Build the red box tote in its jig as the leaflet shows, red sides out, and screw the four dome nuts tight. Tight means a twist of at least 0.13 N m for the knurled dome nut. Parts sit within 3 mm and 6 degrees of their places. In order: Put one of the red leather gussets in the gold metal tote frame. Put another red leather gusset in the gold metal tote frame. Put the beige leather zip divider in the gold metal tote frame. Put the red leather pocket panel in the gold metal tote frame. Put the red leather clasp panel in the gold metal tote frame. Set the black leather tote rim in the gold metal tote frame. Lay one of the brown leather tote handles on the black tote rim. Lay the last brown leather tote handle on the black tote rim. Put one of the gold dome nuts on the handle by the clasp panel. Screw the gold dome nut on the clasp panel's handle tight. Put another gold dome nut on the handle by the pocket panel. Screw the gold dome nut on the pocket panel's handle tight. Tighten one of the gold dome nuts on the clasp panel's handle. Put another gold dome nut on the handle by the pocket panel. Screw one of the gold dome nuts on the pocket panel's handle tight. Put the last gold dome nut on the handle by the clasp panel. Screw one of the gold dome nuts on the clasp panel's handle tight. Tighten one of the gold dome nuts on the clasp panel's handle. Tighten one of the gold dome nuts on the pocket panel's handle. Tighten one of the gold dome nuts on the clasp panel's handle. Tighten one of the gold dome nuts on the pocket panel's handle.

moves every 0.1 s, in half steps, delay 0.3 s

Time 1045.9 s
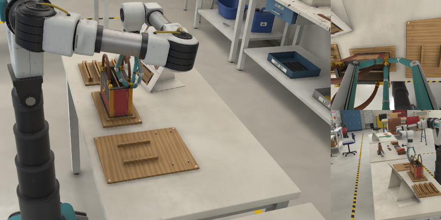C531 R482688598502599511470511405019t500484700i514508699m487508699e515611512

Rt500505498i493496497m506497498
Rt500505499i492496497m506497498
Ri491495497m506496498
hold
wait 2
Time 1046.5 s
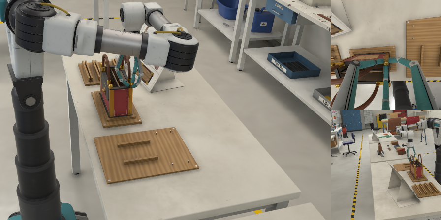C531 R482688598502599511469511406014t500487699i512507699m489506699e515611512

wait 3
R496498502
hold
hold
Rt500508497i486492494m511493495
R496498502500506500500t500509497i485491494m512492495
R496498502500522502500
R496498502500540502500i484491494
R496498502500536502500t500510497i483491493m512492495
R496498502500524502500t500511496i480490492m514490494
Rt500513495i478490491m517489493
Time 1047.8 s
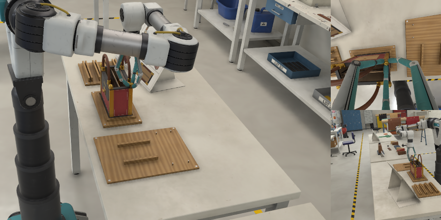C531 R482688598502599511464511408013t500488698i513507699m490506698e515611512

Rt500514495i476490490m518488492
Rt500513495
hold
R496498500500510500500
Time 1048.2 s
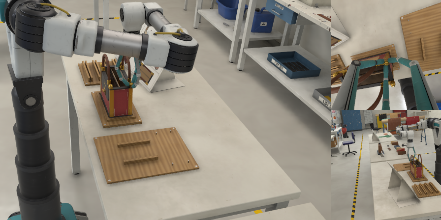C531 R482688598502599511451511413012t500488698i513506699m490506698e515612512

R496498500502530502500
R496498500502538502500
R496498502500530502500i476492490e502500494
R496498502500516502500
Ri475494491m516487492
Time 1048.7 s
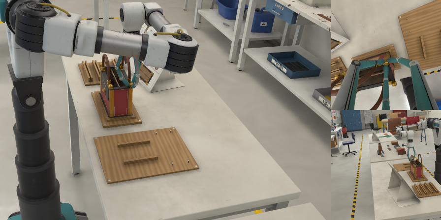C531 R482688597503599511444511418012t500489698i513505699m491506698e515612512

hold
Ri474495491
R496498500500504500500
R494498500500522502500
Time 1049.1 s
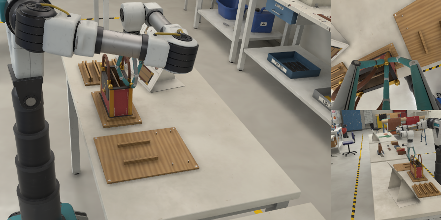C531 R482688597503599511436510424012t500489698i514505699m491507698e515612512

R494498500500538502500t501512496i473496490m515485492
R494498500500536502500
hold
Rt501512496i472498490
hold
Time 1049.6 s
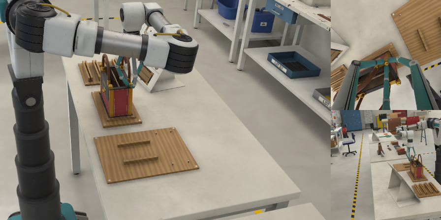C531 R482688597503599511429510430012t500489698i514504699m491507698e515613512

Rt501512496i472500490m514484492
hold
R496498502500512502500t501512496i471501490m514483492
R496498502500532504500
R496498502502542504500
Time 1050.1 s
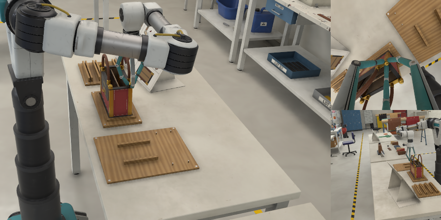C531 R481688596504599511423510437012t500489698i514504699m491507698e515613512

R496498502502534502500
Rt501506498i487498496m507490496
R496498502500508500500t500501500i500499500m500499500
Rt500501499i512497503m497502501
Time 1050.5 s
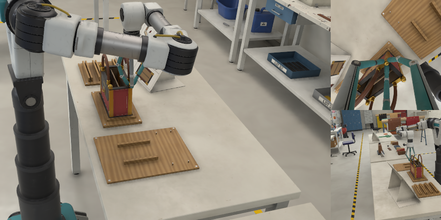C531 R481688596504599510414508449012t500489698i514504699m492508698e515614512

Rt500500499i511499502m496503501
R502500500t500500499i509499502m496503501
Rt500499499i507498500m496502500
Rt500494500i509498500m493503500
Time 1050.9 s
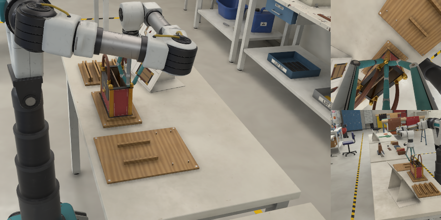C531 R480688596504599511412508454012t500485699i506511698m492507698e515614512

Rt500492501i509499500m493502500
Rt500495502i504501501m495502501
Ri500502501m497500501
hold
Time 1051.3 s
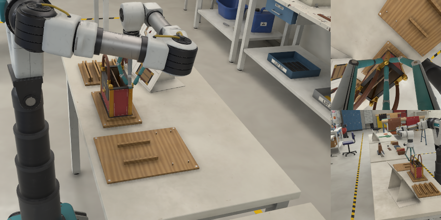C531 R481688596504599510412508454024t500482698i518509699m486510698e515614512

Ri499501500
Ri499500500
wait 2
R498494500t500501500i499500500m501500500
R498490500
R498482498
R496476498500498500500
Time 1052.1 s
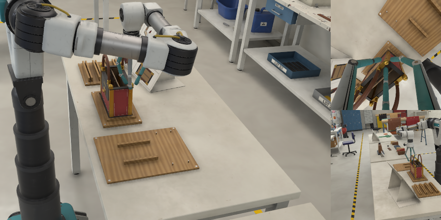C531 R481688596504599510412508454031t500478700i519511700m481511699e515614512

R496468494500492500500
R493464488500484498500
R488466477500472498500
R480472465500464496500
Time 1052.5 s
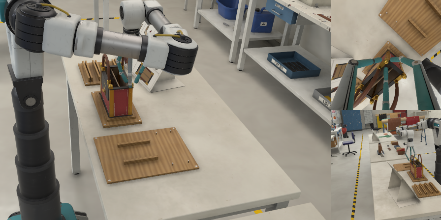C531 R481686596504599511412508454029t500479700i518511699m482511699e515613512

R473480458498456498500
R465488456498454496500
R456494465498452498500
R448498473498454496500
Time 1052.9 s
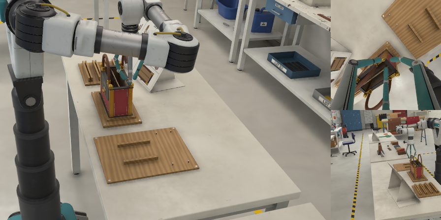C531 R480681592504599511420510441029t500479700i518511699m482511699e516610509

R443500484498454498500e501494510
R439502492498454496500
R446506502498454498500
R453510511500454498500
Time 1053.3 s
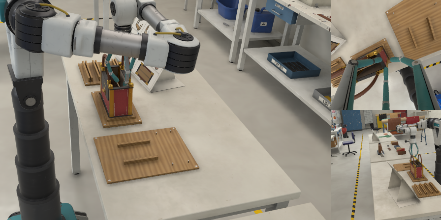C531 R473680587502599511438510422029t500479700i518511699m482511699e516609506

R465512518500460498500
R475514520500468498500
R485512517
R489510513500490500500
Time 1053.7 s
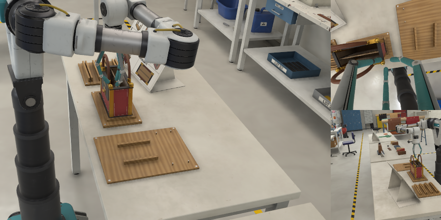C531 R465681588501599511460510409029t500479700i518511699m482511699e516609512

hold
R496502504
hold
hold
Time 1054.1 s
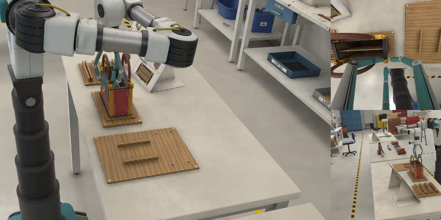C531 R463683591500599511471510405029t500479700i518511699m482511699e515610516

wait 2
R496502500
R494508502
R494514502
R494518502
R496518502
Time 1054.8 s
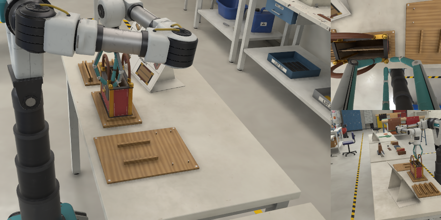C531 R463683591500599511471511405029t500479700i518511699m482511699e515610516

R496518502
hold
hold
hold
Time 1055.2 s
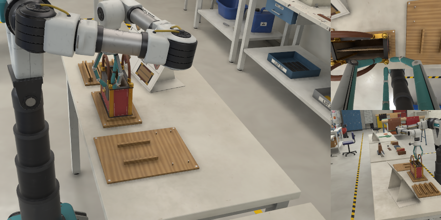C531 R463686591500599511471510405029t500479700i518511699m482511699e515612516

hold
Rt500503500i498499500m502499500
Rt500503499i497498499m503498499
R498500500500502500500t500507498i492495498m508495498
Rt500504500i497498500m503498500
Rt500503501i498499501m502499501
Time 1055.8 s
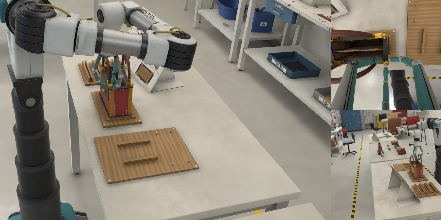C531 R463688591500599511471510405028t500480700i518511699m482510699e515613516

R496498502500502500500t500502501i502501501m501499501
Rt500503499i495497499m505497499
R496500500t500505498i492495497m508496497
R498500500500502498500i493496498m505497498
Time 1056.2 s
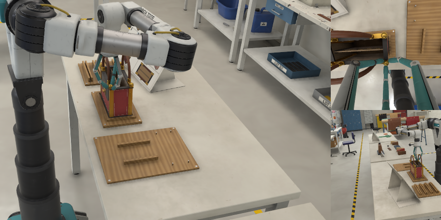C531 R463688591500599511471510405017t500486699i514508699m487508699e515613516

Rt500504499i492496498m506496498
Rt500505499i491496498m507496498
R498498500498502500500t500506498i491496497m508496497
Rm509496497
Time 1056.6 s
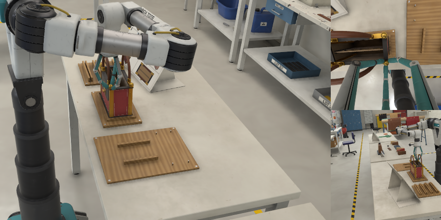C531 R463688591500599511470511405014t500487699i513507699m489506699e515613516

Ri491496497m509495497
R496498500500500500500t500506498
Rt500507498i490495497m510495497
Rt500511496i485493494m515492494
